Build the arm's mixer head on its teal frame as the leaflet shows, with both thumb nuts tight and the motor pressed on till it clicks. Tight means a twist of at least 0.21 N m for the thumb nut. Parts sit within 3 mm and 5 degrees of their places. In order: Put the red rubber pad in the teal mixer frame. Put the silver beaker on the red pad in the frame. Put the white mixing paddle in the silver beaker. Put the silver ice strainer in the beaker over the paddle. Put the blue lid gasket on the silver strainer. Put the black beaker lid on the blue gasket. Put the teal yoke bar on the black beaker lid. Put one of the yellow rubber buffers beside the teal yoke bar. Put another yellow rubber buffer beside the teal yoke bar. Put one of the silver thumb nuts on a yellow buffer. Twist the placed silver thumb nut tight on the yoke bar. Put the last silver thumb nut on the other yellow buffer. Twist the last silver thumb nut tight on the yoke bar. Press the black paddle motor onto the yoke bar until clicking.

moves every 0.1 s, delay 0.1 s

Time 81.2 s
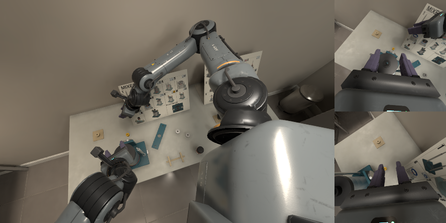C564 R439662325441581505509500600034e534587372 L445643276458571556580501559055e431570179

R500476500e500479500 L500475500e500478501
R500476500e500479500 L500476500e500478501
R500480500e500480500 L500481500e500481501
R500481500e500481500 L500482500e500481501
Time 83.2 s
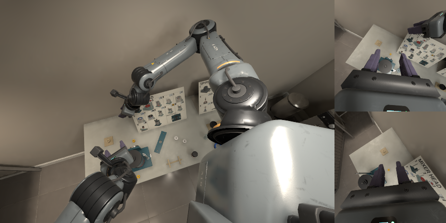C564 R442657324441581505509500600034e538582371 L449638275458571557581501559055e434565178

hold
hold
hold
hold
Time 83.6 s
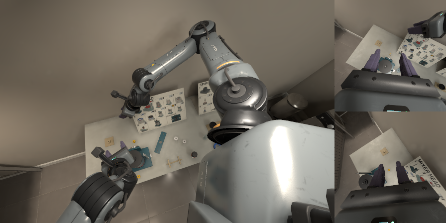C563 R437658325441581505509500600034e533582371 L444639276458571556581501559055e430566179

hold
R502502500498507499532 L490498479499497499500
R504506500495514497500 L480497458498494498500
R509517496494517496500 L476497449498493498500
R516527497494517496500 L477497451498493498500
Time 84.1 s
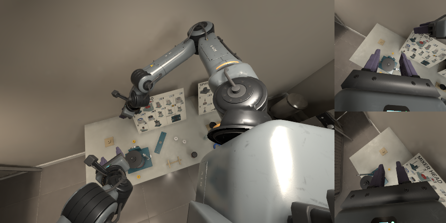C563 R438660325444582508519504598034e531583371 L440639266456572553578501563055e429564170

R519533495494516496500 L477497451497493498500
R519534495495517496500 L477497452497492498500e511491453
R519533494494517497500 L477499451498492497500e512491452
R519534495494516497500 L477499451498492497500e516495451
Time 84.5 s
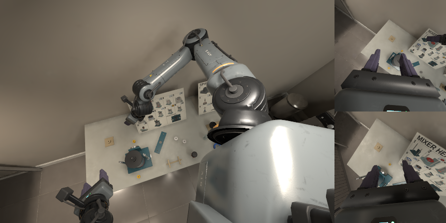C563 R446673323452586514544510589066e528589369 L430637245453576546570500571055e432562147

R520534495495516496500 L478500451497492497500
R519533494495516496500 L477500451497492497500
R520534494494516496500 L477501451498492497500
R520534495494517496500 L478501453498493498500
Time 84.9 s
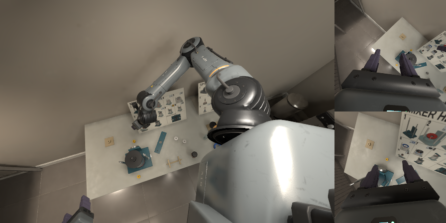C563 R454688321461590518566514574066e526596366 L419637223452579537561500579055e441561126

R519533494494517496500 L481500462
R518533494494516496500 L485500474
R518532495494516496500e497514492 L492501487
R517532495494516496500e497514492 L498501496
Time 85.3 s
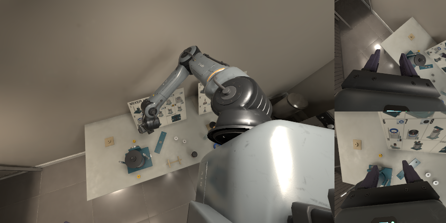C563 R463703318471594518583516553066e525604363 L411637206451581533556500583055e452563111

R516531494495516497500e498516491
R517531494495516496500 Le499497501
R516531494494517496500 L500499500
R514531494494517497500
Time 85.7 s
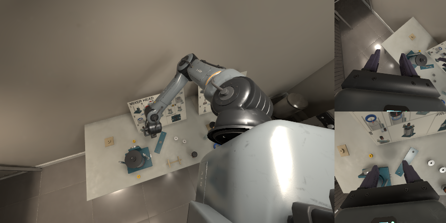C563 R471717315481597516595514529066e524610359 L411637205451581533556500583055e452562110

R515531494494516497500
R514529494494516496500
R513529494494516496500
R513530494494516496500
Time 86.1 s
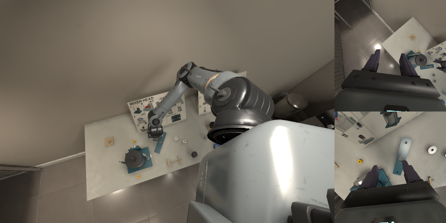C563 R477731313490599511599510502066e525618354 L411637205451581533556500583055e452562110

R514529494494516497500
R513528494495516497500
R512525495495514497500
R508519495496511498500
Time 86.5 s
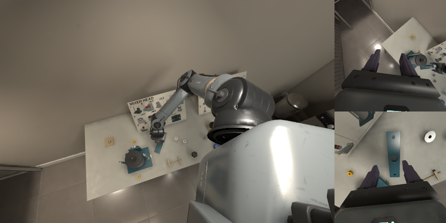C563 R483745310497600504597503477066e527625349 L411637205451581533556500583055e452562110

R505510498498506498500
R501503499
hold
hold
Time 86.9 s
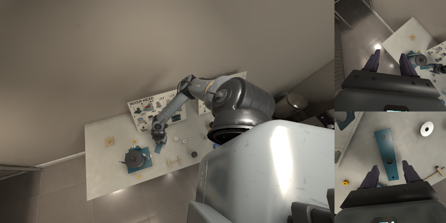C563 R485750309500600500594500467066e527628346 L411637205451581533556500583055e452562110

hold
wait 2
R499514501500499501500
R498528501500498501500
R499527499
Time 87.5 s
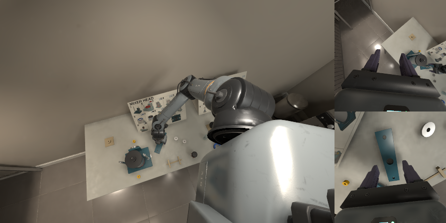C563 R485752310500600500595500467066e527629345 L411637205451581533556500583055e452562110

R500518500
R500509501
hold
R500500500
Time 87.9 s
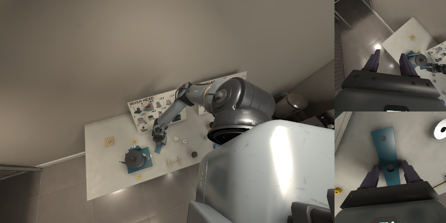C563 R485761309499600500595500469066e525633339 L411637205451581533556500583055e452562110

R500500501500500500460
R500500500500500500460
R499500500500500500460
R500500500
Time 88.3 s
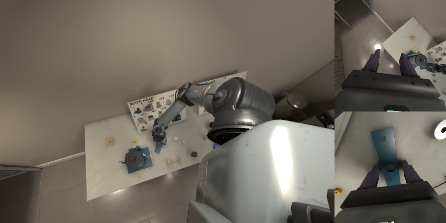C563 R485761310499600500595501469066e525633339 L411637205451581533556500583055e452562110

hold
R500500500500500500460
R500500500500500500490
R500500500501500500490
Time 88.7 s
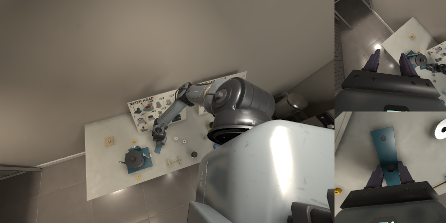C563 R485761310499600500595500469044e525633339 L411637205451581533556500583055e452562110

R500500500501500500490
R500500500500500500500
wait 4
R500485500
R499470501
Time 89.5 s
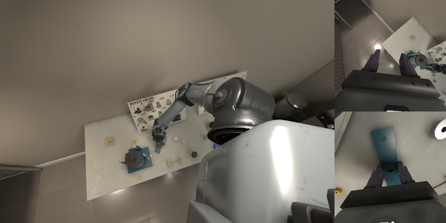C563 R485761309499600500595501469044e525633339 L411637205451581533556500583055e452562110

R497458505500504501500e508479526
R496451504499508500500e508476527
R491449502499512499500e505480521
R485450499500514499500e501484514
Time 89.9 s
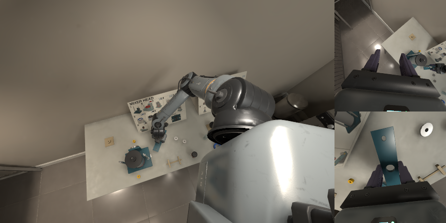C563 R484744311499600500593501463044e529624350 L411637205451581533556500583055e452562110

R481452496500516499500e496488509
R479453494499517499500
R477453493499518500500
R477453493500518499500
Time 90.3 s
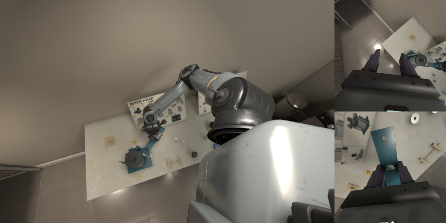C563 R476722309499600499581500442044e527618354 L411637205451581533556500583055e452562110

R477454492500518499500e476491500
R476457488499518499500e467484501
R474464480499518499500e459483497
R472472471500518499500e453485490
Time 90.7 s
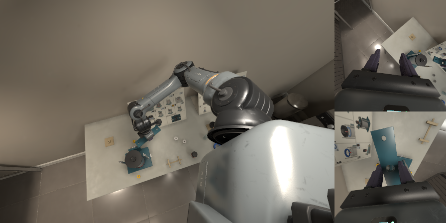C563 R467702305499600499562499422044e518614355 L411637205451581533556500583055e452562110

R473485462500516499500e449488481
R474496457499513499500e450490475
R475504454499511500500e453491470
R476506455500511500500e456491467
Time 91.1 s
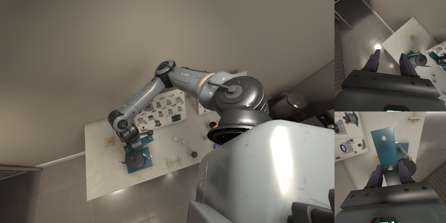C563 R455695290500600498542498409044e497608347 L411637205451581533556500583055e452562110

R482506464500508500500e466491471
R488504476500505500500e478492480
R494501488499503500500e489496490
Re497499498
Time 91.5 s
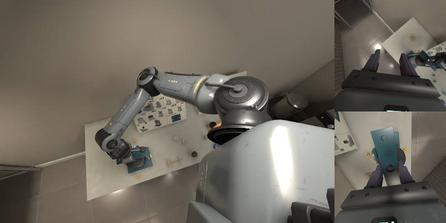C563 R447698274500600499530499405044e481605335 L411637205451581533556500583055e452562110

R500500500500500500500
hold
hold
hold
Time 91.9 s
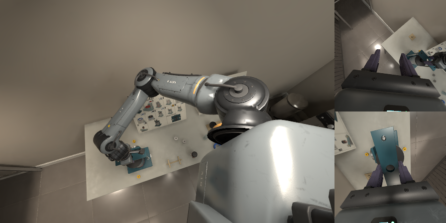C563 R446697273500600498529498404044e480604334 L411637205451581533556500583055e452562110

hold
R500499500
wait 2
R499503500
R499507501
R499509500
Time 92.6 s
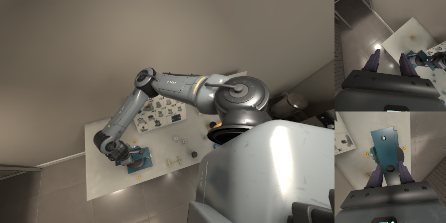C563 R446698273500600498529498404044e480605334 L411637205451581533556500583055e452562110

R500508500500501500500
R500505500
hold
hold
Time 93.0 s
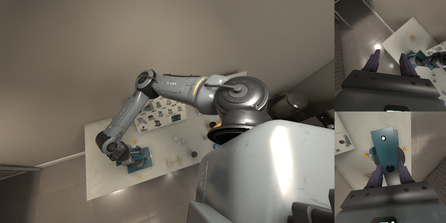C563 R446701273500600498529498404044e481606333 L411637205451581533556500583055e452562110

hold
R500509500
R500518500
R500518501
R500512501
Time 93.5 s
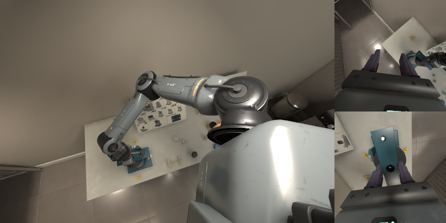C563 R446706273501600498529498404044e481608332 L411637205451581533556500583055e452562110

R500508501500501501460
R500502501500501500490
R500501501500501500490
R500501501500501499490
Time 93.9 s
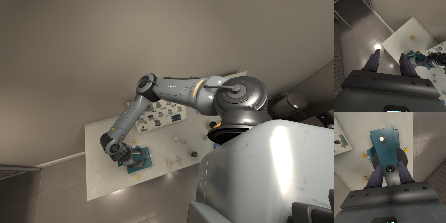C563 R446709273500600498529498404044e482609331 L411637205451581533556500583055e452562110

hold
hold
hold
hold
R500501501501501499518
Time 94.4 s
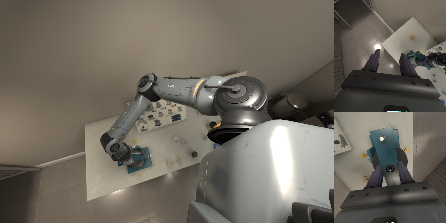C563 R446709273500600498529498404044e482609332 L411637205451581533556500583055e452562110

hold
hold
hold
hold
hold
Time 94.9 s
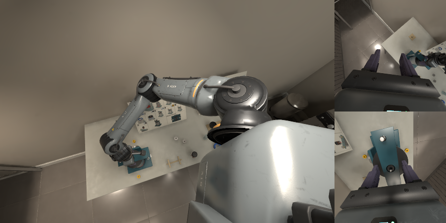C563 R446709273500600498528498404062e482610331 L411637205451581533556500583055e452562110

R500489500
R500478501
R499474501e496486507
R499477501500499501474e494483506
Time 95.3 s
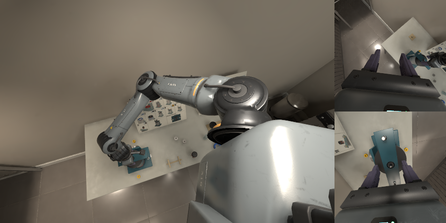C563 R446703273500600498528498404062e481608332 L411637205451581533556500583055e452562110

R498486504501493502500e496486506
R497495508502486503500e499491506
R497498510502483503500
R496498511502482504500
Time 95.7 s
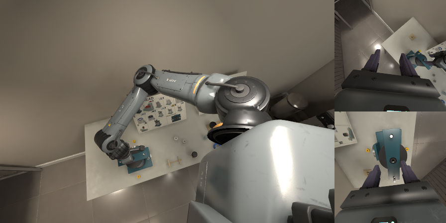C563 R445697276497600500542501409050e480602335 L411637205451581533556500583055e452562110

R497499510502482504500
R497499509502482504500
R496498510502483504500
R496498510502483504500
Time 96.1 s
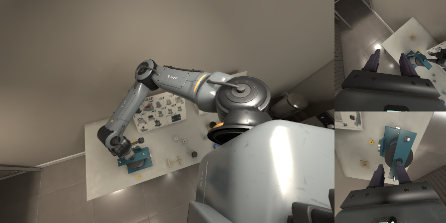C563 R443697280490600501565507424036e481599339 L411637205451581533556500583055e452562110

R496498510501483504500
R497499510501482504500
R496499510502482504500e504491509
R496499508502483504500
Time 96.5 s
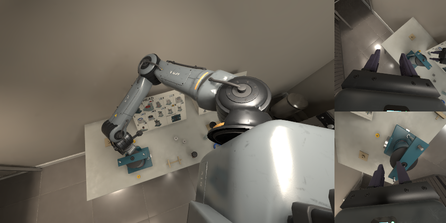C563 R442696285484599500582513445036e484597344 L411637205451581533556500583055e452562110

R496499509502483504500
R497500510503483504500
R496501509503483504500
R496502509502483504500
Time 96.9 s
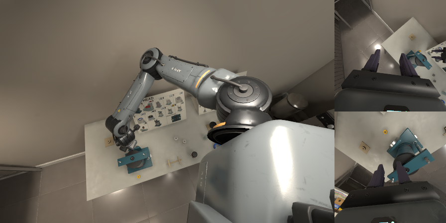C563 R440696289478598499593520469036e486593347 L411637205451581533556500583055e452562110

R497503509502483504500
R497504509503483504500
R496505509504483505500e504493506
R496506509504483505500
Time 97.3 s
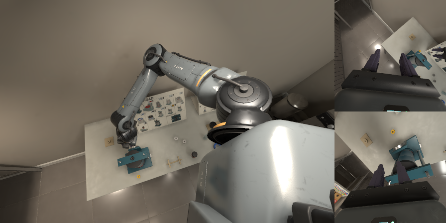C563 R438697292473596497596527495036e489592351 L411637205451581533556500583055e452562110

R496507509504483504500
R497508509504483504500
R497509509504483505500
R497510509504483505500
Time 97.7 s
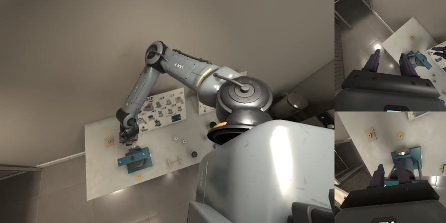C563 R436701297467594495592533522036e491590353 L411637205451581533556500583055e452562110

R496511508505483504500
R496512508505483504500
R497514508505483505500
R497515509505484505500
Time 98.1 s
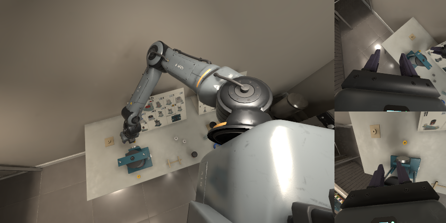C563 R435706300463593493580536548036e493591354 L411637205451581533556500583055e452562110

R496516508506484505500e504509499
R496518508506484506500e506512499
R497519508506484506500e508516499
R497519508506484506500e506515498
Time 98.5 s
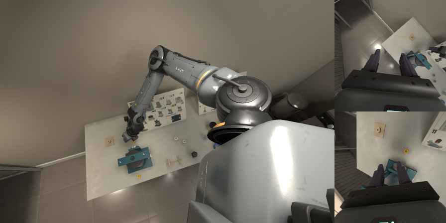C563 R433714304457590491562536569036e494595353 L411637205451581533556500583055e452562110

R496520508506484506500e504514496
R496520508507484506500e505516495
R497520507507484506500e503515494
R497520508507485506500e503515494
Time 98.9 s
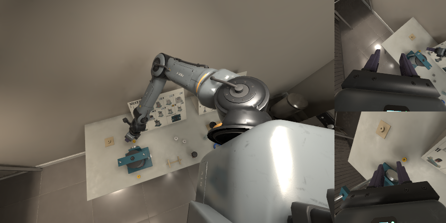C563 R431723307452587488540533586036e496601352 L411637205451581533556500583055e452562110

R496520508506485506500e504516493
R497520507506484505500e502516492
R497520506507484506500e504517491
R498520504508485506500e503518489
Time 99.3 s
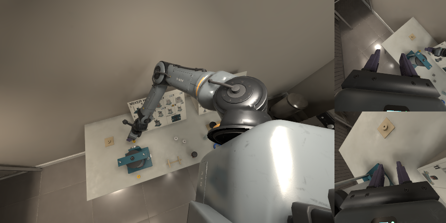C563 R430732311448584485515526595036e497608348 L411637205451581533556500583055e452562110

R500519502508485506500
R499518501508485506500e501517487
R500518499509486507500e504519487
R501518497509487507500e503518485
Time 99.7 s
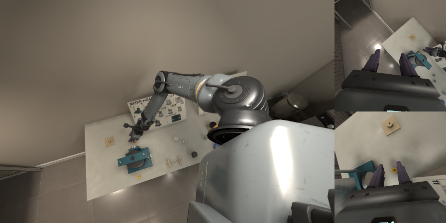C563 R429740312444581483490514598036e498616343 L411637205451581533556500583055e452562110

R501518498509487507500
R500515498508488506500
R501509498504492503500
hold
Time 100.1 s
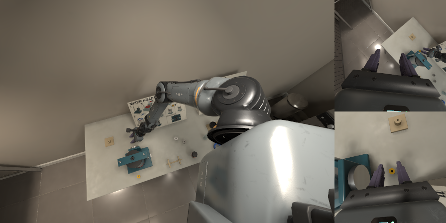C563 R430748310440578481471501596036e499623336 L411637205451581533556500583055e452562110

hold
hold
R500501500
hold
R500500500
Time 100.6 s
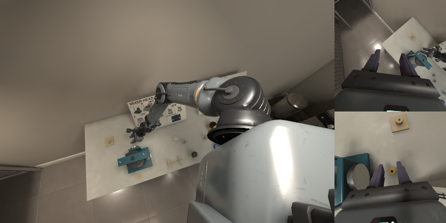C563 R430748310440578481470500595036e499624335 L411637205451581533556500583055e452562110

hold
hold
R499515500501500500500
R499529500
R500527496
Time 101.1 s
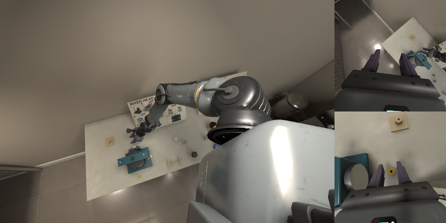C563 R429750311440578481470500595036e499626332 L411637205451581533556500583055e452562110

R500518499
R500509501
R501503500
hold
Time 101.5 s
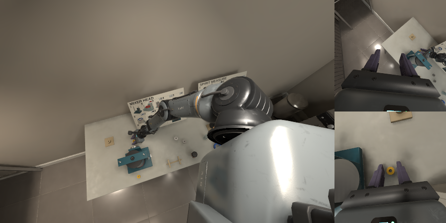C563 R429759310440578481470500595036e502636319 L411637205451581533556500583055e452562110

R500500501501501500483
R500500500
hold
hold
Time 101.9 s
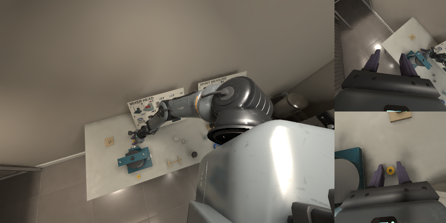C563 R429759310440578482471499596036e502636319 L411637205451581533556500583055e452562110

hold
hold
hold
hold
R500487500
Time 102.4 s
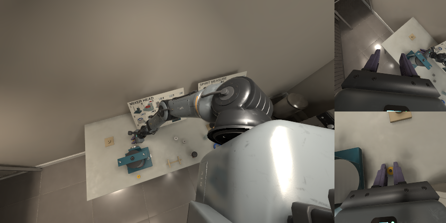C563 R429759310440578482471499596020e502635319 L411637205451581533556500583055e452562110

R500473501
R504463503
R512459497500500500500e506465549
R517454492e514466546
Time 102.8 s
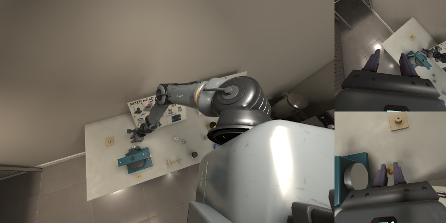C563 R431747310440578483471499596020e499625334 L411637205451581533556500583055e453562110

R518451490
R519453485500500500500
R522457480
R524459476
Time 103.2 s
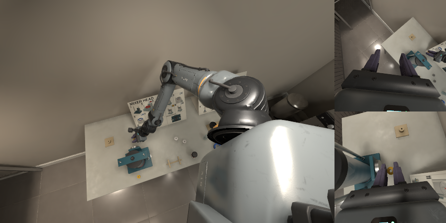C563 R439726305440578483471498596020e505610352 L411637205451581533556500583055e452562110

R524461475
R524462473
R524462472
R525462472e517495509
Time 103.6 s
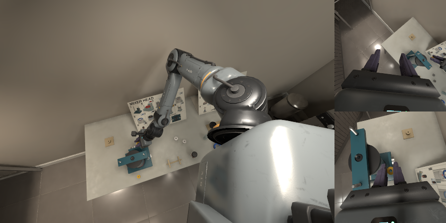C563 R450708294440578483471498596020e512602360 L411637205451581533556500583055e452562110

R525462473
R520475472
R511494470500501501500
R506505476
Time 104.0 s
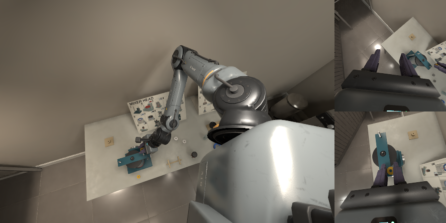C563 R460695281440578483471498596020e517601362 L411637205451581533556500583055e452562110

R502504489500500500500
R500501500
hold
hold
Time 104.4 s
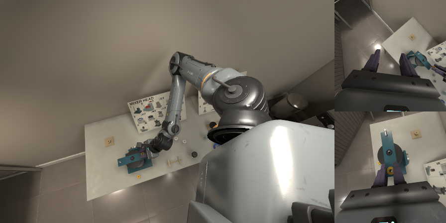C563 R461696277439578484472498596020e514605359 L411637205451581533556500583055e452562110

hold
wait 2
R499503501
R499506501499500500500
R500507500
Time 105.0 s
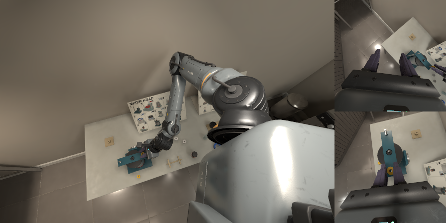C563 R461697277439578484472498596020e514605359 L411637205451581533556500583055e452562110

R500507500
hold
R500504500
hold
